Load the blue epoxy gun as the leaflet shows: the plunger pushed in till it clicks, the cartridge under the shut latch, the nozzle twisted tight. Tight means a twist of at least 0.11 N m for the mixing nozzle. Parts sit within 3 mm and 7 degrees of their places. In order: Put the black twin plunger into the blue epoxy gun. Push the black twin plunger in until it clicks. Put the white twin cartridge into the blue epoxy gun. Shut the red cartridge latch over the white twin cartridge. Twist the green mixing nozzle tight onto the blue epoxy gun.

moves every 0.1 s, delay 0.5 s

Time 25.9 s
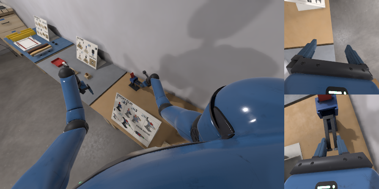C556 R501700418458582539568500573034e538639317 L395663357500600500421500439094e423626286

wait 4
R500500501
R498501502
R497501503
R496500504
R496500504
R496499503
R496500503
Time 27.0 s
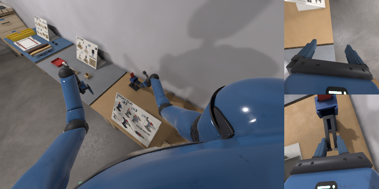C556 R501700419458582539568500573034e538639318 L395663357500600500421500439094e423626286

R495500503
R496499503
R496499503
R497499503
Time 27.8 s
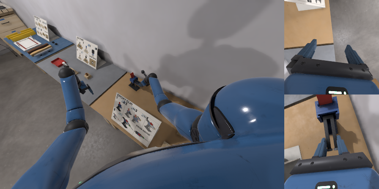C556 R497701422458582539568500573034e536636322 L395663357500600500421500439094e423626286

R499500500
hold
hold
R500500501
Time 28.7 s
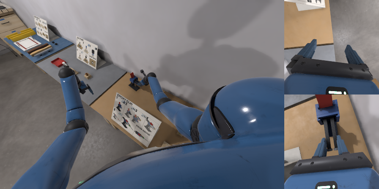C556 R496701423458582539568500573034e535634324 L395663357500600500421500439094e423626286

R498501501
R499500501
R498500502
hold
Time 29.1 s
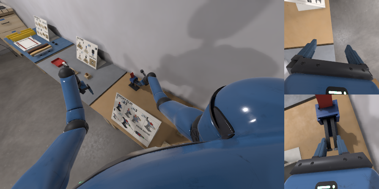C556 R495701424458582539568500573034e535633324 L395663358500600500421500439094e423626286

R499500502
hold
hold
hold
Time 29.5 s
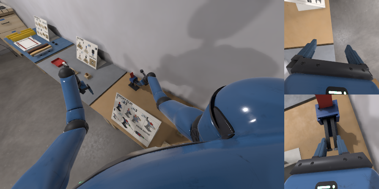C556 R495701424458582539568500573034e535633325 L395663358500600500421500439094e423626286

hold
hold
hold
hold
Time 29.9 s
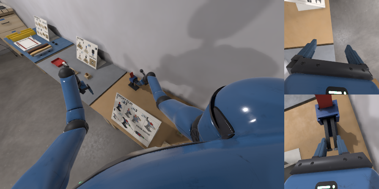C556 R494701425458582539568500574034e534632326 L395663357500600500421500439094e423626286

hold
R501500498 L500501499501498499500
R503500496 L500503498502496498500
R506499494 L501505497503493496500
R507498493 L502506496504490494500
R508498492 L502508495504489493500
R509497492 L501508495505488493495
R508498493 L501509495505487493500
R506497495 L502509495505486493492
R506494495 L502509495506487492500
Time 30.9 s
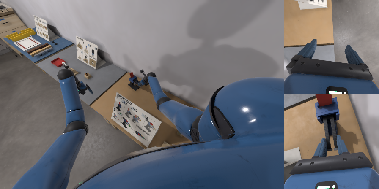C556 R496701423458582539568500573034e535634324 L395664357504600503425504434094e422628284

R506490495 L501508495506487492497
R505487496 L502508495505487493500
R504485497 L502508495505487493497
R503485497 L502508495506487492500
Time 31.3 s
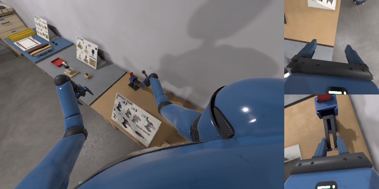C556 R499700420458582539568500573034e537638320 L395668355513599511440517422094e421632279

R501486498 L501508496506487492497
R500489499 L501509496505487493500
R499493500 L502508495505487493497
L501508495506487492500
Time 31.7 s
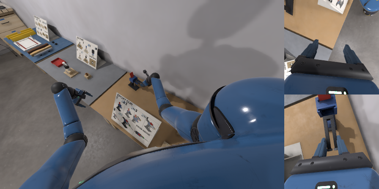C556 R502696418458582539568500573034e539640316 L396672353521595523460530413083e421637272

L500508495506487492497
R500499499 L500509495505486493500
L500508495505486493497
L501508496506487493500
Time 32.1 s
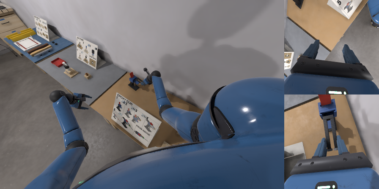C556 R503690417458582539568500573034e539641315 L397676351525590536482541410077e423642264

R500500500 L500508496506487493497
L499508495505487492500
L499508496505487492497
L499507496506487493500
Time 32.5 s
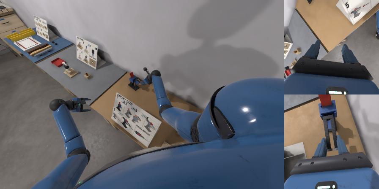C556 R502689417458582539568500573034e539641315 L397679349527583549507549413071e426647256

L500507495506487493497
L500508494505487493500
L499508494505487493497
L499508495506487492500
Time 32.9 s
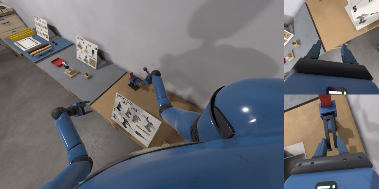C556 R502689417458582539568500573034e539641315 L397683347525576561530553421065e430650248

L499508496506486493497
L499508495505486493500
L500508495505487492497
L500508495506487493500
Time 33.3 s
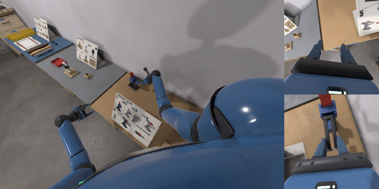C556 R502689417458582539568500573034e539641315 L397687345519568571551555434059e435653240

L499508494506487493497
L499508494505487492500
L499508494505487493497
L498508495506487493500
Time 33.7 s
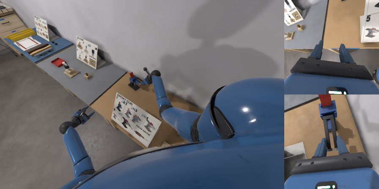C556 R502689417458582539568500573034e539641315 L396690343511559580569553451053e440654233

L498509494506486493500
L498509493505486493500
L498508493505487493500
L499507494505489493500
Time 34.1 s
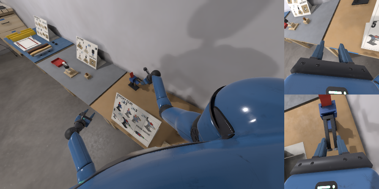C556 R502689417458582539568500573034e539641315 L396694340501552586583547471047e444655228

L499505495504490494503
L499504496503492496500
L500503497502495497500
L500501499501497498495
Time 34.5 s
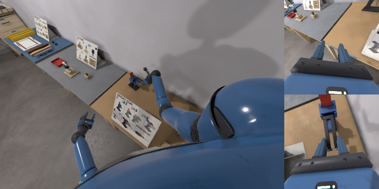C556 R502689417458582539568500573034e539641315 L395698338487545588592539493044e448655223

hold
hold
hold
hold
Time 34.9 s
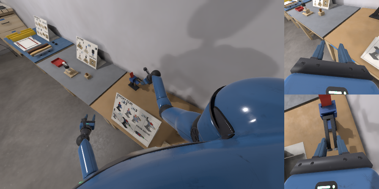C556 R502689417458582539568500573034e539641315 L394701336478541588595530510047e450655220

hold
hold
R499499500 B500500499
R498500499 B501501498
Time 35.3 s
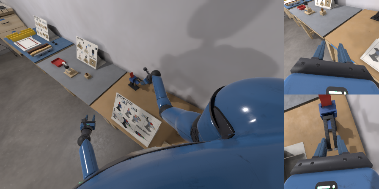C556 R502689417458582539568500573034e539641315 L394701335476541588595528513042e450655219

R497500499 B501502497
R496500499500499500500 B502503495
R496499499 B502503494
R495499499500499500500 B502503494
R494500499500498500500 B502504493
R494500499500498500500 B503505491
R493499499500498500500 B504505490
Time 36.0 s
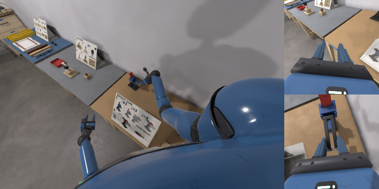C556 R501689417458582539568500574034e538641315 L394701335476541588595528513042e450655219

R492499498500498500500 B504505490
R491500498500497500500 B504506489
R490500498500497500500 B505507487
R490499497500497500500 B505507486
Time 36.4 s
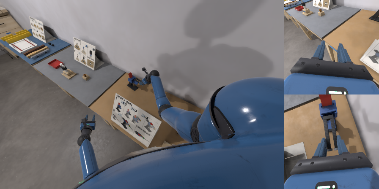C556 R499689417457582538566500575034e538640316 L394701335476541588595528513042e451655219

R489499497500497500500 B505507486
R488499497500497500500 B505508485
R488499496500497500500 B506509484
R488500495500496501500 B506509483
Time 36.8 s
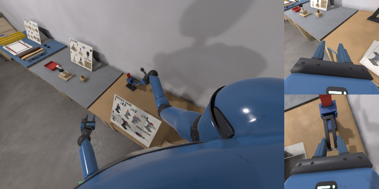C556 R495689416456582536563500578034e537640316 L394701335476541588595528513042e451655219

R487500495500496501500 B506509482
R486500496500496500500 B507509481
R486499495500496500500 B507510481
R486500495500496500500 B507510481
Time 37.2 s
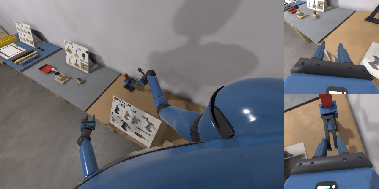C556 R490689415454582534559500581034e535639317 L394701335476541588595528513042e451655219

R486500494500496500500 B507511480
R485499493500496500500 B508511479
R484499493500495500500 B508511478
R484499493500495500500 B508511478
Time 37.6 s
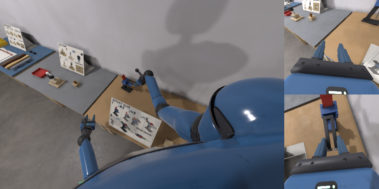C556 R484689413452582531554500584034e533639317 L394701335476541588595528513042e451655219

R485500493500496500500 B508512477
R485500492500495500500 B508512477
R484499492500495500500 B508512477
R484499491500495500500 B509512477
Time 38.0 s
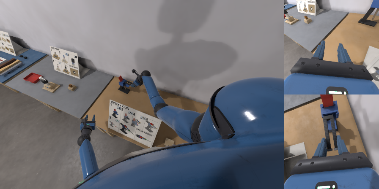C556 R478689410450582528549500587034e531638317 L394701335476541588595528513042e451655219

R484500490500495500500 B509513476
R484500491500495501500 B509513476
R484500490500495501500 B509512476
R485499490500495500500 B509512476
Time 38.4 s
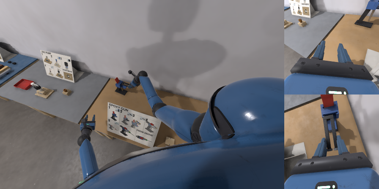C556 R471689406448582524542500591034e528638317 L394701335476541588595528513042e451655218

R485500489500495500500 B508513475
R485499489500495500500 B508513475
R485499488500495500500 B509512476
R485499488500495500500 B509512476
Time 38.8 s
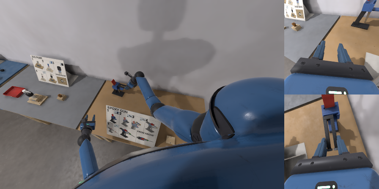C556 R463689402446582520534500594034e526637317 L395701335476541588595528513042e451655219

R486500489500495500500 L500500500 B509513476
R486500489500495500500 B509513476
R486500488500495500500 B509512476
R487500488500495500500 B508512477
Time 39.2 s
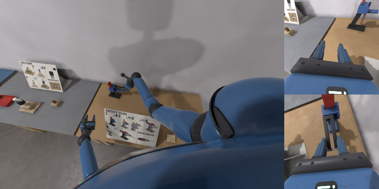C556 R456689398445582516527500596034e523637316 L394701335476541588595528513042e451655219

R488499487500495501500 B508512477
R488499487500495501500 B508512477
R489500488500496500500 B508511478
R488500488500496500500 B508511479
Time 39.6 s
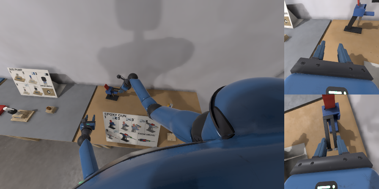C556 R450689392444582512520500598034e521637315 L395701335476541588595528513042e451655218

R489500488500496500500 B508511479
R490499488500496500500 B507511479
R490499488500495500500 B507510480
R491499488500495500500 B507510481
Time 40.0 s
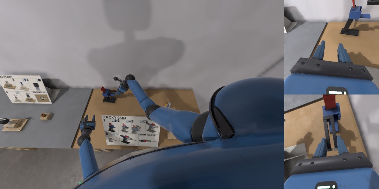C556 R444689387443582507512500599034e519637314 L394701335476541588595528513042e451655219

R492499489500496500500 B507510481
R492500489500497500500 B506510482
R492500490500497500500 B506509483
R492500490500497500500 B506508484
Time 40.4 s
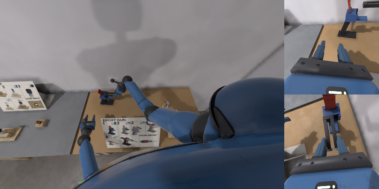C556 R440689381443582504506499600034e517637312 L395701335476541588595528513042e451655218

R493499490500497500500 B506508485
R494499491500497500500 B505508485
R495500491500497500500 B505507486
R495500491499497501500 B505506487
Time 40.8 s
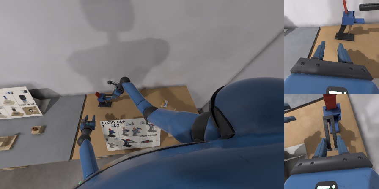C556 R436689376443582500500499600034e516637311 L394701335476541588595528513042e451655219

R495499492500497501500 B504506488
R496499494500498500500 B503506489
R496500493500498500500 B503505491
R496499494500498500500 B503505491
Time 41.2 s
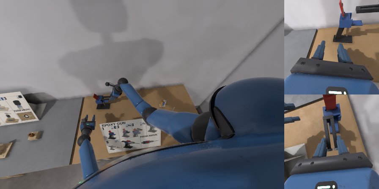C556 R433689372443582498495499600034e514638310 L394701335476541588595528513042e451655219

R498499495 B503504492
R498500496500499500500 B503504493
R498500496500498500500 B502503495
R498499497 B502502496
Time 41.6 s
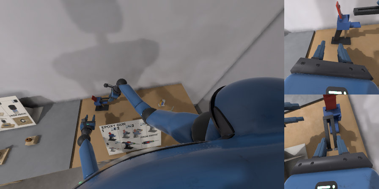C556 R430689369442582495491500600034e513638308 L394701335476541588595528513042e450655219

R499499497 B501502496
hold
hold
R499499499
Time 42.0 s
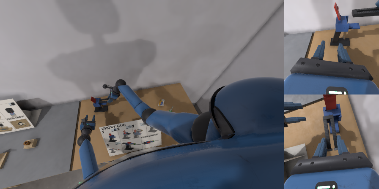C556 R429689367443582494489500599034e513638308 L394701335476541588595528513042e451655219

hold
hold
hold
hold
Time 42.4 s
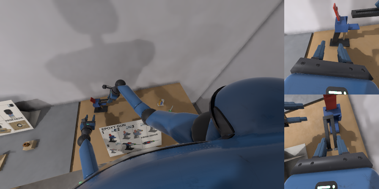C556 R429689366443582493488500599034e513638308 L395701335476541588595528513042e450655219

hold
hold
hold
hold
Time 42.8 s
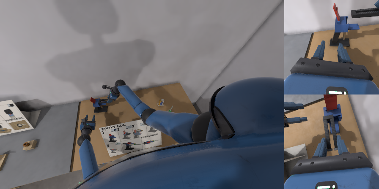C556 R428689366443582494488500599034e513638308 L394701335476541588595528513042e450655219

R500501500 L500501500
R500507500e500507500 L500507500e500507500
R500514500e500516500 L500514500e500516500
R500518499e500520500 L500518500e500520499
R500516500e500517500 L500516500e500517500
R500510500 L500510500
hold
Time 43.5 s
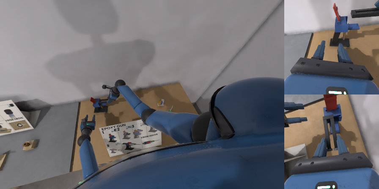C556 R428689366443582494488500599034e513638308 L394701335476541588595528513042e450655219

hold
hold
hold
hold
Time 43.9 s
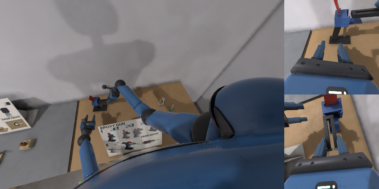C556 R428689366443582493488500599034e513638308 L394701335476541588595528513042e450655219

L500500503
L501501506
L501502510500501500500
L501502513
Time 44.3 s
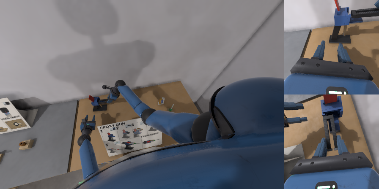C556 R428690366443582494488500599034e513638308 L394702335476541588595529513042e450655219

L501503516500501499500
L500505518
L500506518500501500500
L499507518500501500500
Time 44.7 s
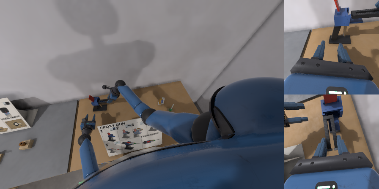C556 R428690366443582494488500599034e513638308 L395702337476541588595528513042e450655220

L499507518500501499500
L499506518500501500503
L498506517
L498506516
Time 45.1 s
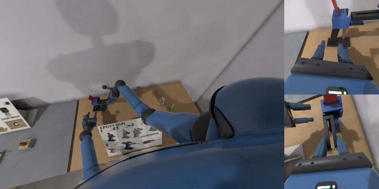C556 R428690366443582494488500599034e513638308 L395704344478541589595528511042e446655226

L498506514500500500496
L499506512
L499504508
L499502505500500500506
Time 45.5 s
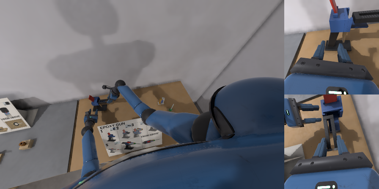C556 R428690366443582494488500599034e513638308 L394707352479540589596527510042e442654234

hold
L500500500
hold
hold
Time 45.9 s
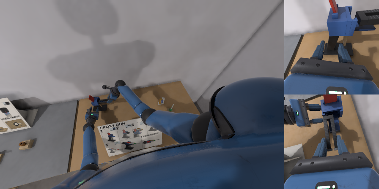C556 R428690366443582494488500599034e513638308 L393710359479540589596528510045e439653241

hold
L500500500
hold
hold
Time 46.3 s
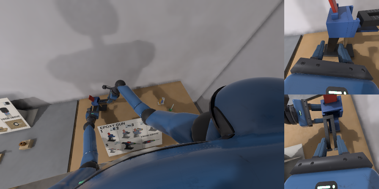C556 R428690366443582494488500599034e513638308 L393710360479540589596528510045e438653243

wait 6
R500500501 L500501501
L499502502
R500501502 L499502504
R499501503 L499501506
R499502503500501500500 L499502508500500499500
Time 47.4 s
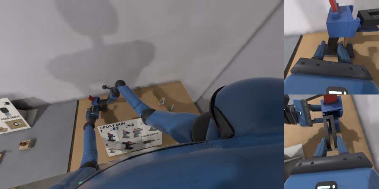C556 R428690366443582494488500599034e513638308 L393710360479540589596528510041e438653243

R500503503 L499502508
R499503503 L498503508
R499502503500501500500 L498503508
R499502503 L499503507
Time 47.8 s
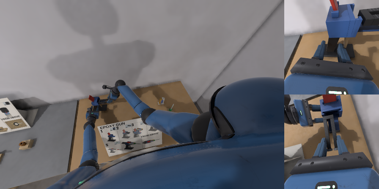C556 R428690367443582494488500599034e512638308 L393711362479540589596528510041e437652245

R499501503 L499502506
R500501502 L499502504
R500502501 L499502503
hold
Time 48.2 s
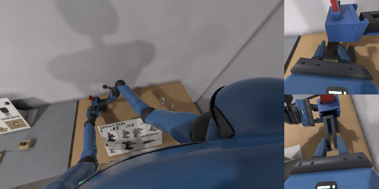C556 R428692368443582494490500599034e511636310 L392713366479540589596527510041e435650250

hold
hold
L500500500500500500460
hold
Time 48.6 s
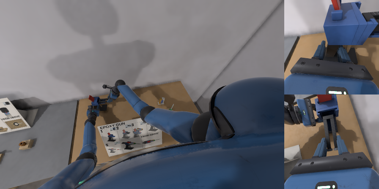C556 R428693369443582494490500599034e511636310 L391713368479540589596527510041e433649253

hold
hold
hold
hold
hold
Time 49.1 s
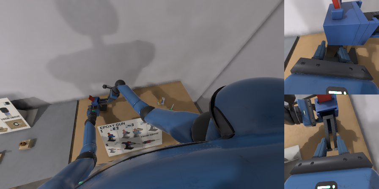C556 R427693369443582494490500600034e511635311 L391714368480541589596527510041e433649254

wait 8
R498499499500501500500
R496499499
R495500500
R494500500
R494499499
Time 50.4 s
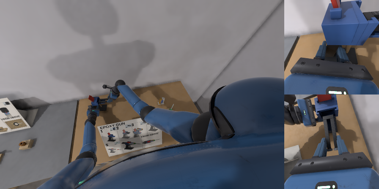C556 R427693369443582494490500600034e511635311 L391714368479541589596527510034e433649254

R495498499500501500500
R496499499
R497499499
R498499500
